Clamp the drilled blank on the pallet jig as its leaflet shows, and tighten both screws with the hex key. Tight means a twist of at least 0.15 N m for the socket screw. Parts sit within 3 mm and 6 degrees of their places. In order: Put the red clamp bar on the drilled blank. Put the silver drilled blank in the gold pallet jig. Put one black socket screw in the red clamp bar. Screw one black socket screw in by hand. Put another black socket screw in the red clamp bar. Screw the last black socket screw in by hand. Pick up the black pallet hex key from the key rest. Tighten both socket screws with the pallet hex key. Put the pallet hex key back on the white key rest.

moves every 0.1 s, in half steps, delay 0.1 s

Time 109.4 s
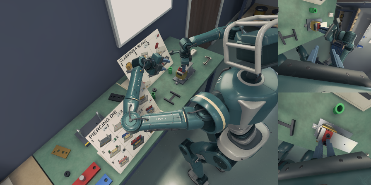C551 R552723473500600500504500600013e625664488 L522678440568557547547418533040e474667343

R500500500500584500500e498492499
R500500500500610500500
R500500500502616501500
R500500500502616501500
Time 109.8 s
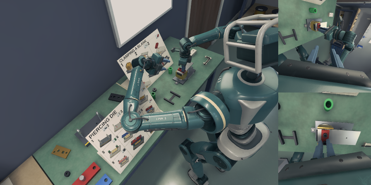C551 R552723474500600500559500581013e625663488 L522678440568557547547418533040e474666343

R500500500502616501500e501488498
R500500500500616500500
R500500500500616500500
R500500500500616500500
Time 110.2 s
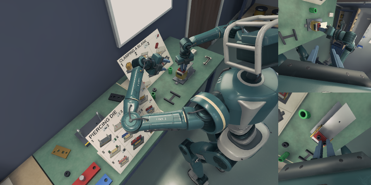C551 R552723474500600500599500510013e625661488 L522678440568557547547418533040e474667343

R500500500502616501500
R500500500502616501500
R500500500502618501500
R500500500500616500500e499486498
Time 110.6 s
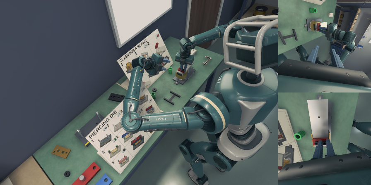C551 R552723473500600500574500433013e626661488 L522678440568557547547418533040e474667343

R500500500500616500500
R500500500502616499500
R500500500502616499500
R500500500502618501500
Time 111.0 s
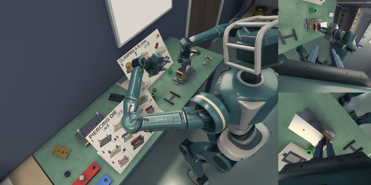C551 R552723473500600500500500400013e625658487 L522678440568557547547418533040e474667343

R500500500502616501500
R500500500500616500500
R500500500500618500500
R500500500502616501500
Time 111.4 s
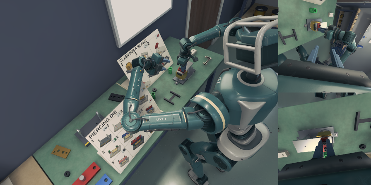C551 R552723473500600500426500433013e625657487 L522678440568557547547418533040e474667343

R500500500502614499500e497484497
R500500500500580500500
R500500500500534500500
hold
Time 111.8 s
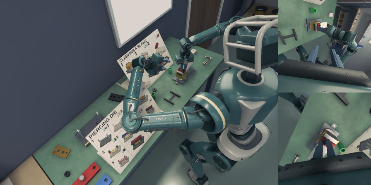C551 R552723473500600500400500493013e625655487 L522678440568557547547418533040e474667343

hold
R500500500500500500505
hold
hold
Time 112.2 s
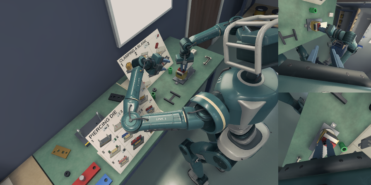C551 R552723473500600500400500494018e625655487 L522678440568557547547418533040e474667343

hold
R500496500500492500500
R500488500500470500500
R500484500500442500500
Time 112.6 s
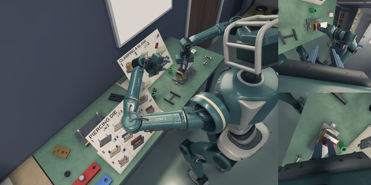C551 R552721473500600500402500479018e625655487 L522678440568557547547418533040e474667343

R500490500500412500500
R500496500498392499500
R500500500498382499500
R499500502500382500500
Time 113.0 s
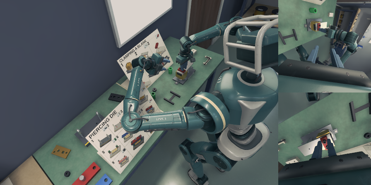C551 R552720473500600500436500423018e625657487 L522678440568557547547418533040e474667343

R500502500500382500500e502502501
R500500500498382499500
R500500500498382499500
R500500500498382499500
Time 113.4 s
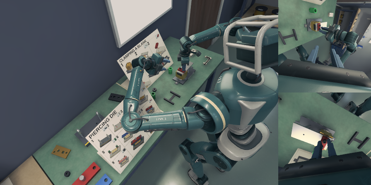C551 R552721473501600500515500401018e625658487 L522678440568557547547418533040e474667343

R500500500498382501500
R500500500498382501500
R500500500500382500500
R498500499500382500500
